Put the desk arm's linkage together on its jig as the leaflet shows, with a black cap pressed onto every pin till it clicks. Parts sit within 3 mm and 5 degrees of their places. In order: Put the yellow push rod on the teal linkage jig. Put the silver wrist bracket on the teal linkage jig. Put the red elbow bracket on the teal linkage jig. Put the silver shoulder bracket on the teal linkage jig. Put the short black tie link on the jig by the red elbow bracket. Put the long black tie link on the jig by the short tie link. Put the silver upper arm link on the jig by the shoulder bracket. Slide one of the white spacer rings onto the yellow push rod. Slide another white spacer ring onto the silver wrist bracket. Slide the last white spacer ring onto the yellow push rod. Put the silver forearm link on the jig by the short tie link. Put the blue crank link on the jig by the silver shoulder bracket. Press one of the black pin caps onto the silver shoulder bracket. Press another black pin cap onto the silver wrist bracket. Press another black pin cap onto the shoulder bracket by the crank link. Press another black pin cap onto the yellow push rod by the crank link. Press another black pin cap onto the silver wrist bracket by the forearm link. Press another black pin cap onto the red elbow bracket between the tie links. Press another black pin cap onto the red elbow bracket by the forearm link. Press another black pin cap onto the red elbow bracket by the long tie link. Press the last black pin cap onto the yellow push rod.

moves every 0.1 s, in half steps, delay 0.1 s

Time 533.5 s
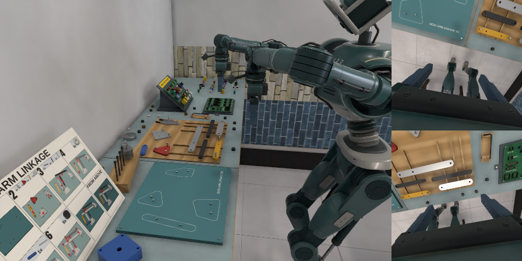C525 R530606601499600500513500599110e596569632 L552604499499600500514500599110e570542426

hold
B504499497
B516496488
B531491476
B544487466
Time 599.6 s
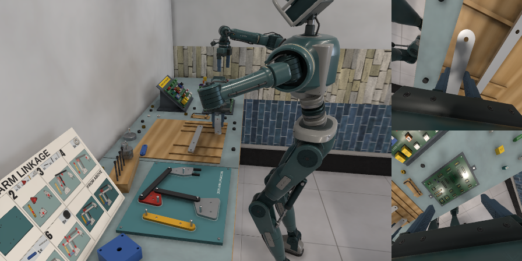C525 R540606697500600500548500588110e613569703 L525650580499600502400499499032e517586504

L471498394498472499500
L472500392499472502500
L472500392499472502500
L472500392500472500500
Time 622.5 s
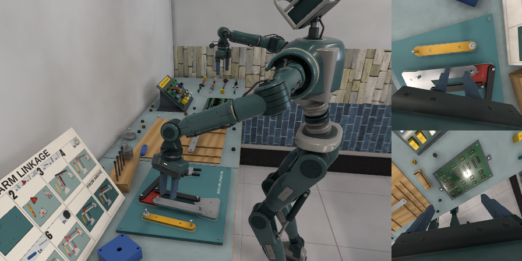C525 R537606677500600501548500588110e610569683 L478649444489598486421500561033e553565440

hold
hold
B501498495
B503494482
B506487465
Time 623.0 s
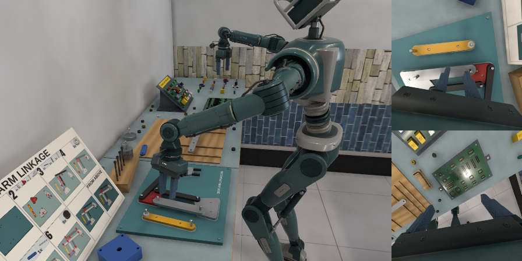C525 R540606680500600501550499587110e613569684 L476649448488598486422500563033e551565442

B509481450
B511478440
B511477437
B510479441
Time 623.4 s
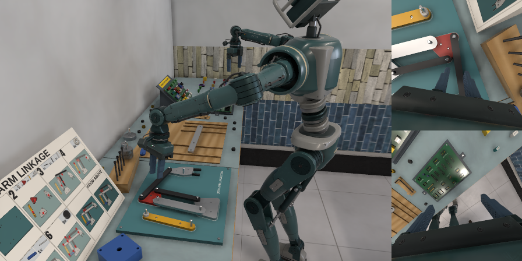C525 R563606702500600501564500577110e636569694 L461649485486598488434500575033e534565466

B508483451
B505488466
B502494484
B503497489
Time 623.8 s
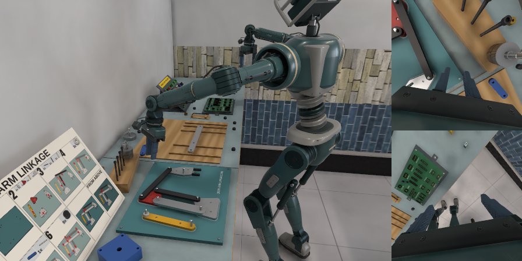C525 R580606714499600500572500570110e651569698 L455649509485598489443500582033e525565482

B507494477
B512488458
B515483444
B517481438
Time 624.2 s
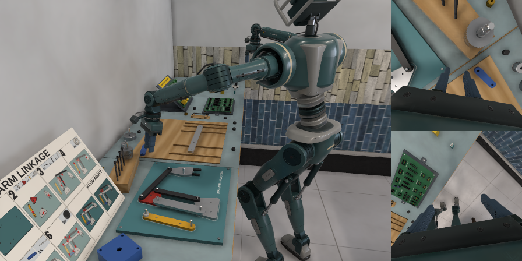C525 R595606724500600501579500562110e665569700 L450649534484598491452500588033e516565500

B517481438
B515484445
B512488458
B507493475
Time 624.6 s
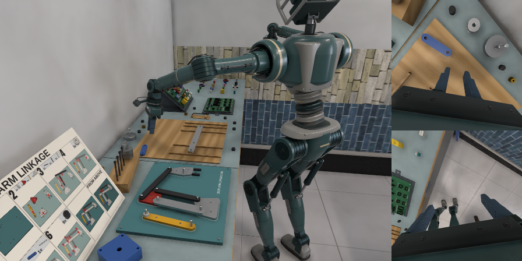C525 R622606737500600500588500548110e686569702 L447649573483598494467500594033e507565528

B503497488
B505497485
B511494469
B517490451
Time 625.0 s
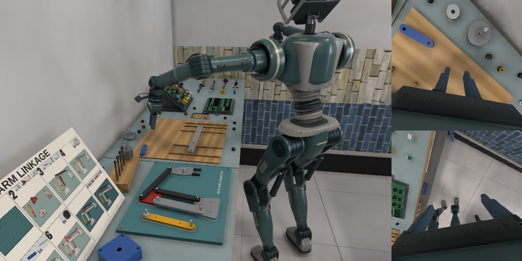C525 R630605739500600501590500543110e693569702 L446649586483598496472499596033e504565539

B521488440
B522487436
B520487440
B517489450
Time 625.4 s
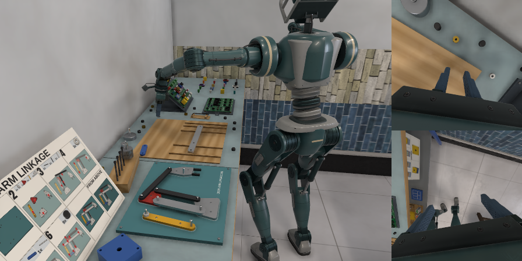C525 R659606748500600501597500525110e714569698 L450649630482598498490500600033e498565572

B512493465
B506497483
hold
hold
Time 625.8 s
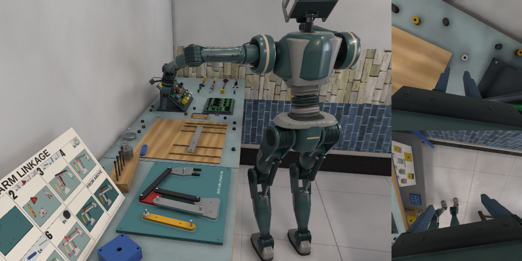C525 R670606749500600501598500519110e721569696 L454649646482598499497500600033e497565585

L500500500
hold
hold
hold
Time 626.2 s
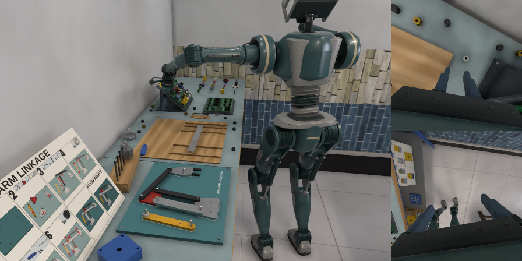C525 R670606749500600501598500519110e721569696 L453649645482598500497500600033e497565585

L484518511500496490500
L467536523502492481500
L461550528503492477500
L463548525503492477500
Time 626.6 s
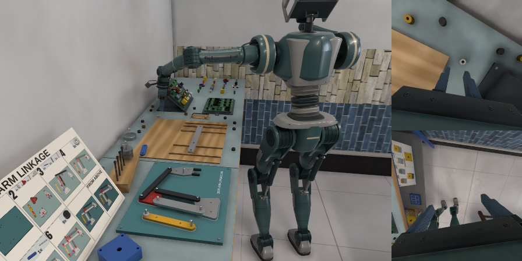C525 R670606749500600501598500519110e721569696 L448656649493600500492500600033e495570595

L478530516
hold
hold
L498498499500500500500
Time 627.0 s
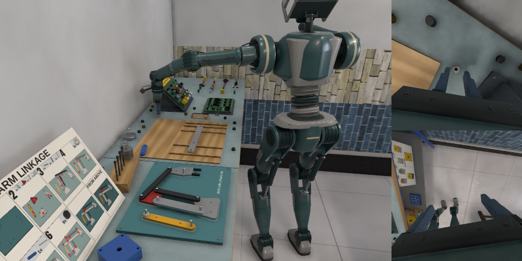C525 R670606749500600501598500519110e721569696 L445659651499600500490500600033e495574602

hold
hold
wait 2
L500500497
L498500496
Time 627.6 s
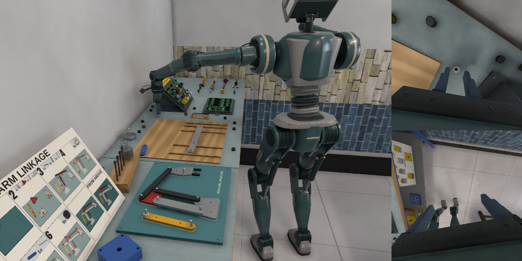C525 R670606749500600501598500519110e721569696 L445659651499600500491500600033e495574602

L500500497
hold
hold
hold
L498512499
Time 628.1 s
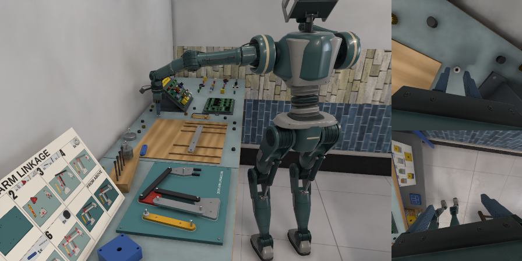C525 R670606749500600501598500519110e721569696 L445659651499600500491500600033e495574602

L498522499
L500526500
L500524500500500500478
L499516502
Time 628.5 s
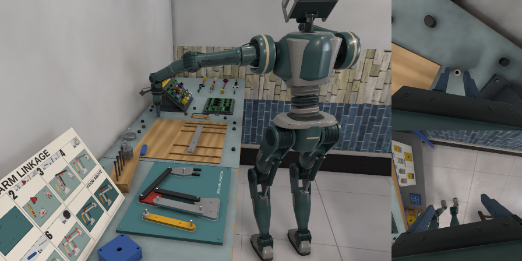C525 R670606749500600501598500519110e721569696 L445664650500600500491500600033e495576604

hold
hold
hold
hold
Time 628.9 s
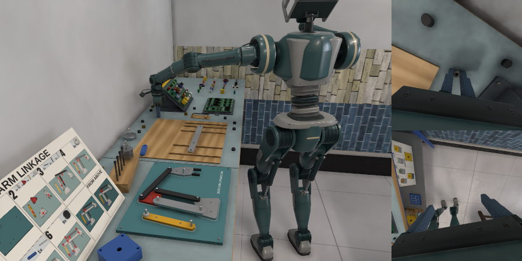C525 R670606749500600501598500519110e721569696 L445665651499600500490500600017e495576605

hold
L501486498
L505468496
L522454492
L544452486
L563458478
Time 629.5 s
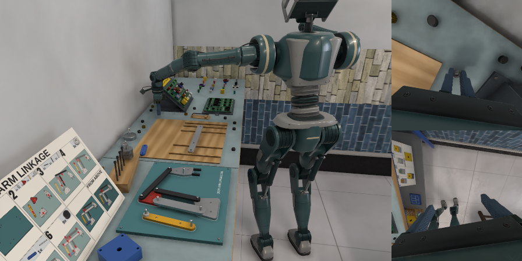C525 R670606749500600501598500519110e721569696 L448658649499600500490500600017e495571596

L571462477
L564470479
L548478484
L527490491
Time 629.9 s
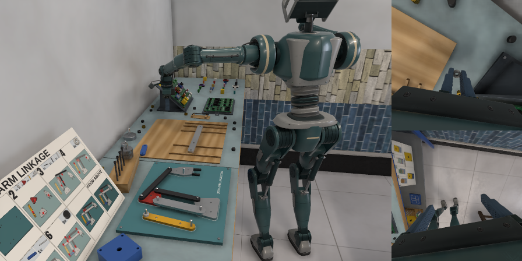C525 R670606749500600501598500519110e721569696 L462650645499600500490500600017e498564584

hold
hold
hold
hold
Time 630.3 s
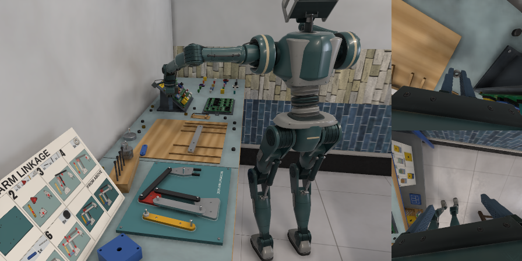C525 R670606749500600501598500519110e721569696 L464649644500600500490500600017e498564583

B499500501
B497501510
B494503525
B489506542
B485508555
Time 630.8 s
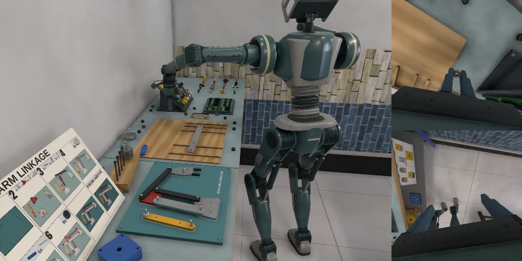C525 R663606749500600501597500524110e714569699 L462649634499600500485500599017e499564572

B483508564
B482508566
B483508563
B485507555
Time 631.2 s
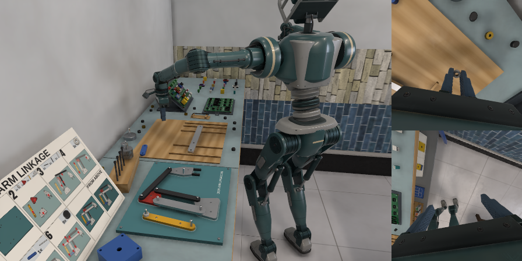C525 R633606744500600500591500542110e692569705 L457649593500600500467500594017e506564539

B489505543
B493503527
B497502512
B498503512
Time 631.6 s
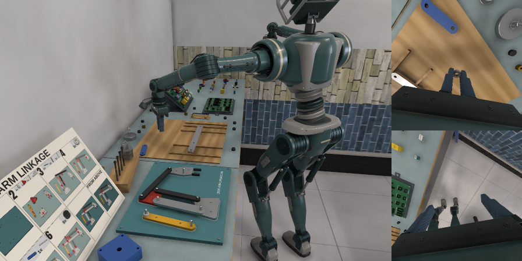C525 R616606739500600501586500552110e682569707 L458649569500600500457499590017e512564524

B495506527
B491510545
B488512558
B486514564
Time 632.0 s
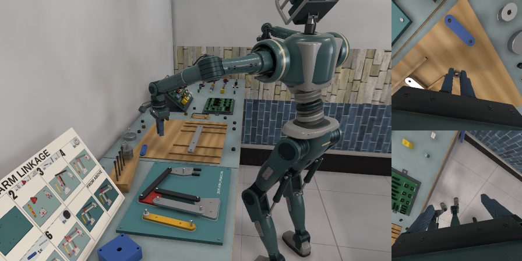C525 R601606733500600500580500560110e666569708 L460649550499600500448500586017e519564506

B486514566
B487513562
B489511554
B492509540
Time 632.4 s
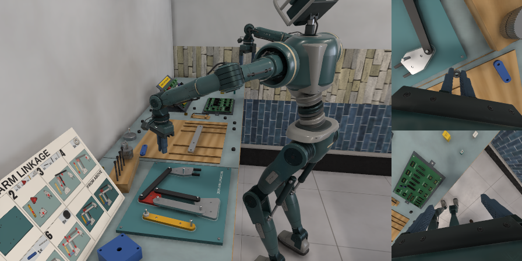C525 R572606717500600501568500574110e642569705 L469650510500600500433500574017e534564479

B495505523
hold
hold
hold
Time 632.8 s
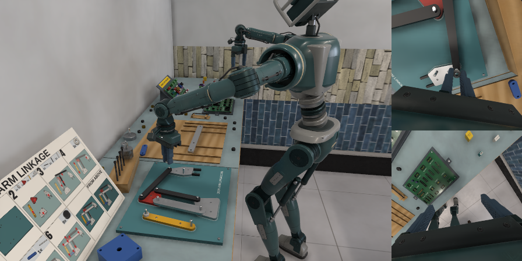C525 R564606711500600501563500578110e637569703 L473649498500600500429500570017e538564474

hold
hold
hold
hold
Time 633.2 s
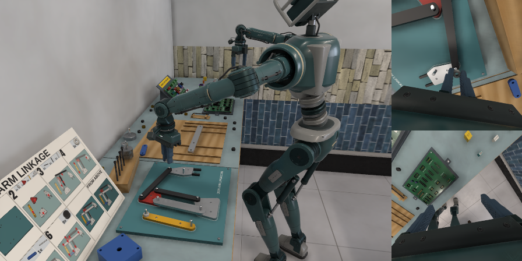C525 R565606711500600501563500578110e637569703 L473649499500600500429500570017e538564474

L510500497500494500500
L521502493500486500500
L535502491500476500500
L544502489500470500500
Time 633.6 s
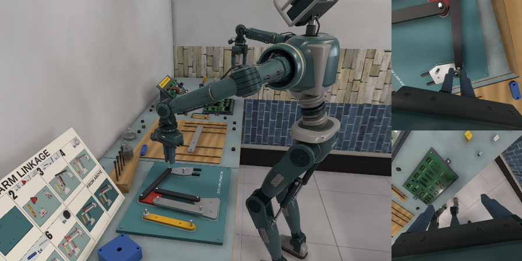C525 R564606711500600501563500578110e637569703 L477650498499600500422500563017e541562472

L549504485500466500500
L549504485500466500500
L539502489500474500500
L526502492501482498500
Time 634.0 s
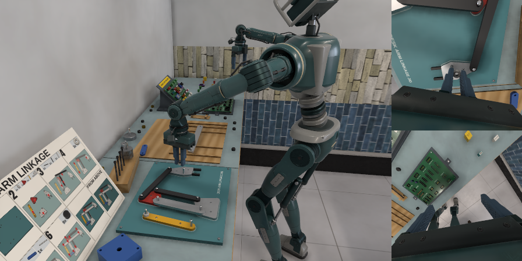C525 R565606711500600501563500578110e637569703 L487650495499600500410499543017e548558469

L514502495501490498500
hold
hold
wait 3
L498500503
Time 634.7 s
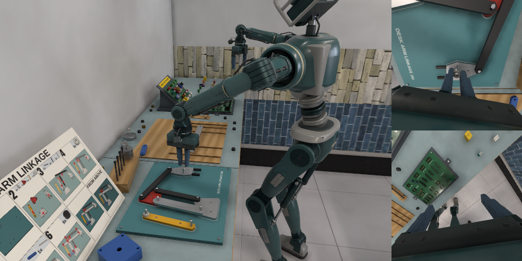C525 R564606711500600501563500578110e637569703 L489650494500600500408500539017e549557469

hold
hold
hold
L500506500
L498512499
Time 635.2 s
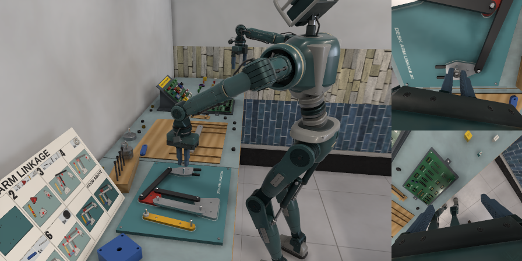C525 R564606711500600501563500578110e637569703 L489650494500600500408500539017e549557469

L498514499
L498514499
L498514499
L498514499
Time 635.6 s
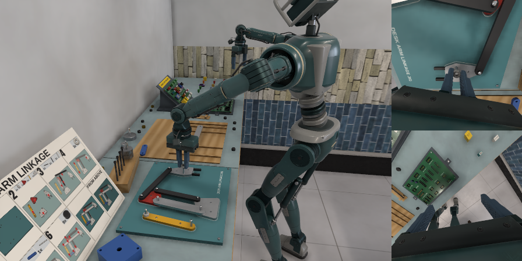C525 R564606711500600501563500578110e637569703 L488654494500600500408500539017e547558470

L500518500
L500526500499500502500
L499526502
L499522502
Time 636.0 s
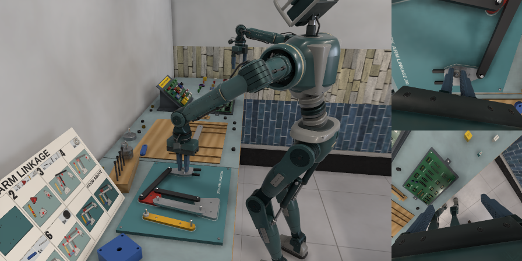C525 R564606711500600501563500578110e637569703 L488658494500600499408500539017e545559470

hold
L499504502
hold
hold
L499504502500500500514
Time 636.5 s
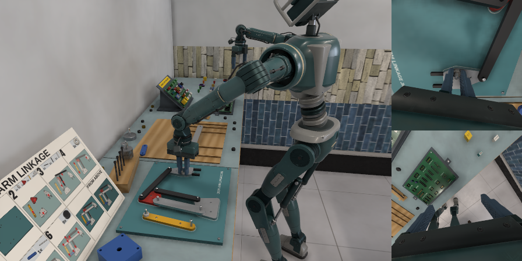C525 R565606711500600501563500578110e637569703 L488660494499600499408500539017e545559471

L499504502500500500509
hold
hold
L500492500
L500472500
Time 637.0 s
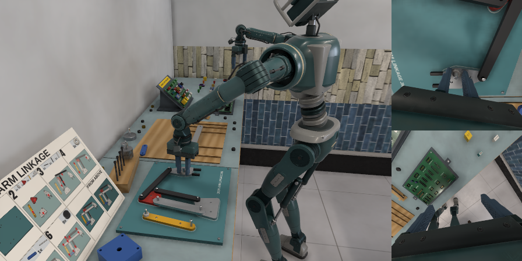C525 R565606711500600501563500578110e637569703 L488660494499600499408500539025e545559471

L500452500e523490490
L501444498e527492488
L500456500500500500515
L500480500
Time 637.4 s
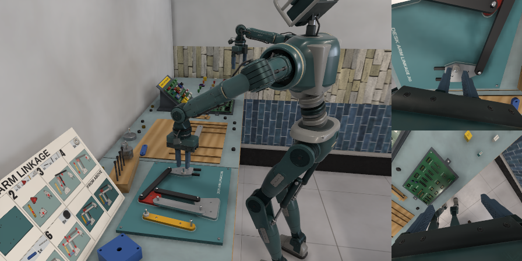C525 R565606711500600501563500578110e637569703 L488650494499600499408499539026e550557468

L500496500
hold
hold
hold
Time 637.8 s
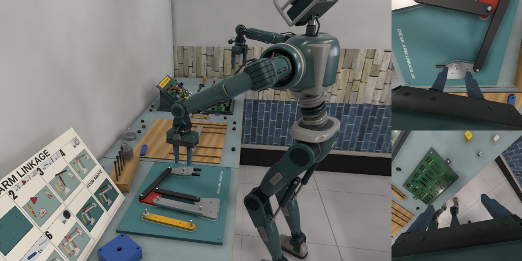C525 R564606711500600501563500578110e637569703 L488648494499600499408500539041e550557468

B499501498
B494505491
B488510481
B482516470
B476522461
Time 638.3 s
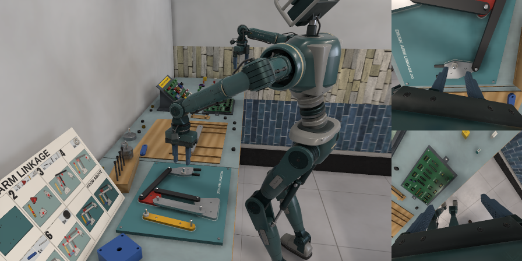C525 R570606709500600500566500575110e645569697 L486648495499600499410500543041e545557467

B471527453
B467530447
B464533441
B462537436
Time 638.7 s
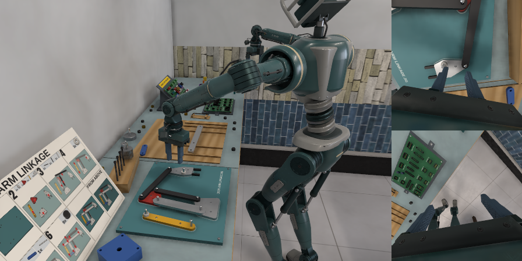C525 R593606699500600501576500565110e666569674 L478648499499600499417500556041e532557462

B460539432
B459540431
B459539431
B460538433
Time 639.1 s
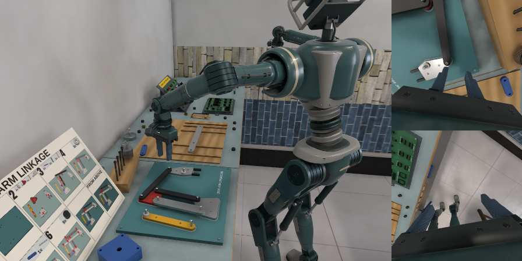C525 R620606679500600501588500548110e687569640 L468648507499600499430500571041e512557460

B462536436
B464534440
B467531446
B472526453
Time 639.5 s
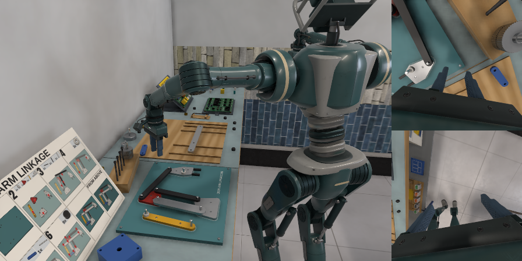C525 R642606656500600501595500531110e700569606 L460648516499600500444500583041e495557461

B477521462
B482516471
B488511480
B494505490
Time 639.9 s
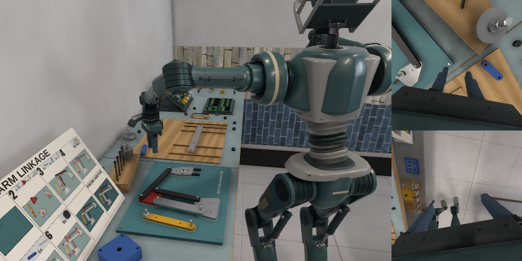C525 R652606641500600501598500520110e704569588 L456648521499600500454500589041e487557463

hold
hold
hold
hold
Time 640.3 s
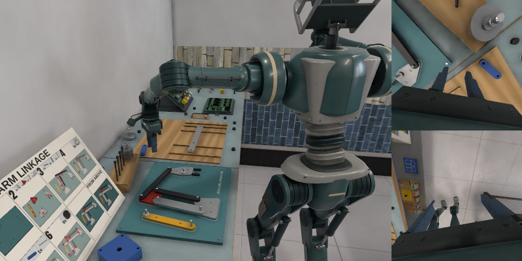C525 R653606640500600501598500519110e704569588 L456648522499600500454500589041e487557463

L500474500
L500446500
L497430500501492498500
L491432498502482497500
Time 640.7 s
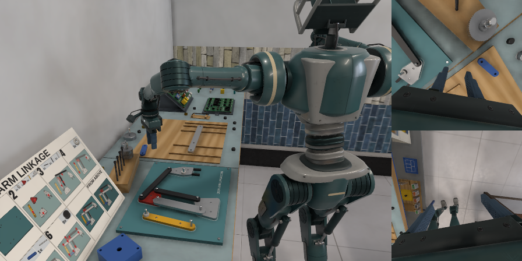C525 R653606640500600501598500519110e704569588 L456641522499600500454500589041e488555460

L478456498504462495500
L467480497506442492500
L461494498507432491500e496514502
L461496495509432492500e497512500
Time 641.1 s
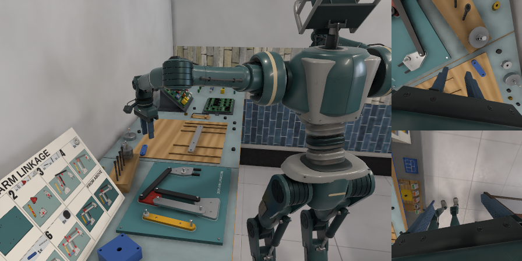C525 R653606640500600501598500519110e704569588 L450633521503600504427500569041e489555459

L462496496509432495500
L462498493510432497500
L462500493511432499500
L462498491511432499500
